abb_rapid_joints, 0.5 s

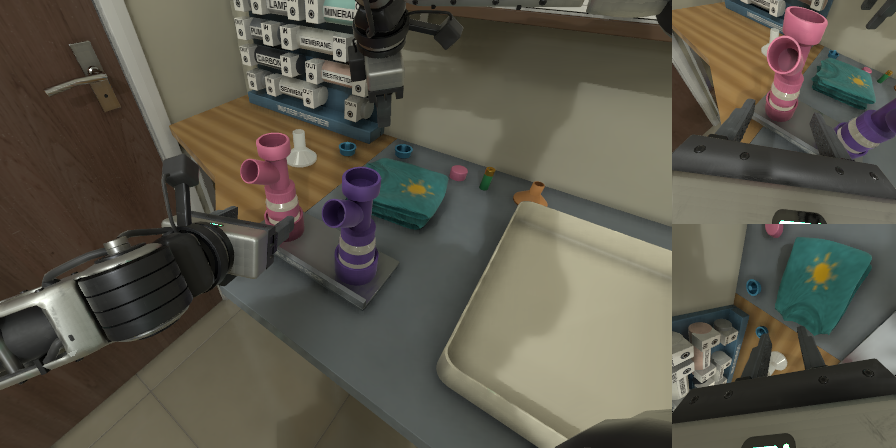R joints 119 39 -116 84 -92 83 -28, 565 -285 180, 31 -28 -91, -88 28 -39, 36. L joints 63 29 -80 124 13 -65 64, 459 -45 99, 74 -51 -44, -57 -82 -1, 76. Torso joints 376. Base. Head -21 43. Camera 117 -30 394, 68 -26 -68, -36 -93 0
T_ROB_R: MoveAbsJ [119.1,39.0,-115.6,84.3,-91.9,83.0,-28.3], vmax, fine, tool0;
T_ROB_R: g_MoveTo 35.9;
T_ROB_L: MoveAbsJ [62.9,28.6,-80.2,123.6,12.6,-65.2,64.0], vmax, fine, tool0;
T_ROB_L: g_MoveTo 75.8;
Set_torso [375.8];
Set_base [0.0,0.0,0.0];
Set_head [-21.0,43.1];

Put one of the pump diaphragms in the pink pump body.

T_ROB_R: MoveAbsJ [111.6,40.0,-119.3,76.0,-99.8,72.0,-70.2], vmax, fine, tool0;
Set_base [-0.3,0.1,0.0];
